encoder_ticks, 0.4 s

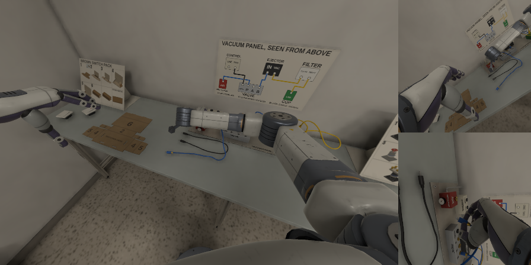R joints 72 22 -86 83 21 -98 51, 651 -180 119, 0 -63 -77, 100 -7 5, 0, tips 18 36 106, 19 56 108, 7 45 62, -10 43 55, -22 42 50. L joints 47 66 -13 129 87 -73 13, 459 220 377, 26 -22 -94, -72 60 -35, 96, tips 15 12 123, 21 -106 124, 4 -106 125, -13 -107 122, -28 -104 102. Torso joints 764. Base. Head -13 46. Camera 128 -19 617, 68 -16 -72, -23 -97 0
2869,2296,1067,2996,2290,929,2628,0,18,36,106,19,56,108,7,45,62,-10,43,55,-22,42,50,2585,2796,1904,3521,3039,1217,2199,96,15,12,123,21,-106,124,4,-106,125,-13,-107,122,-28,-104,102,764,0,0,2048,1896,2570

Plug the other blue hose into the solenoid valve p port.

2883,2408,906,3041,2146,940,2543,0,20,47,100,21,45,101,7,46,61,-10,43,55,-22,42,50,2585,2796,1903,3521,3039,1216,2200,96,15,12,123,21,-106,124,4,-106,125,-13,-107,122,-28,-104,102,764,0,0,2048,1896,2570
